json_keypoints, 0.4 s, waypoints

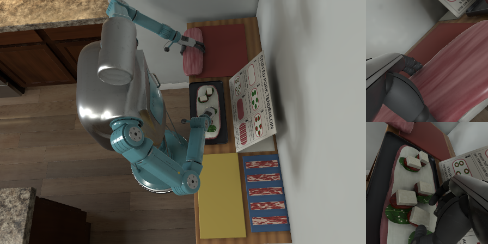R 348 -30 908, 0 0 -100, 58 82 0, 27, tips 16 17 106, 16 76 108, 6 43 74. L 328 430 865, 23 -8 -97, -95 17 -24, 96, tips 17 21 118, 22 -111 121, 2 -106 122. Base. Camera 288 -636 2367, -4 39 -92, 99 -11 -9
{"right": {"points": [347.8, -29.5, 1028.0, 334.3, -49.3, 908.0, 361.6, -10.7, 907.9], "thumb": [16.0, 17.4, 106.5], "index": [16.1, 76.0, 107.9], "middle": [6.4, 43.4, 74.0]}, "left": {"points": [300.5, 439.8, 981.1, 272.9, 440.2, 850.7, 383.6, 420.2, 878.7], "thumb": [16.5, 21.1, 117.7], "index": [22.2, -111.2, 120.8], "middle": [2.0, -106.1, 121.8]}, "base": [0.0, 0.0, 0.000]}

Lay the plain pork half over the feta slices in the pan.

{"right": {"points": [347.6, -29.8, 1002.4, 334.5, -49.4, 882.4, 361.0, -10.7, 882.3], "thumb": [16.4, 17.2, 106.1], "index": [16.0, 76.1, 107.9], "middle": [6.4, 43.4, 74.2]}, "left": {"points": [300.6, 439.4, 982.9, 272.8, 440.2, 852.5, 383.6, 420.1, 880.4], "thumb": [14.0, 16.2, 119.2], "index": [22.1, -107.9, 122.0], "middle": [2.6, -93.7, 122.3]}, "base": [-0.1, -0.2, 0.000]}
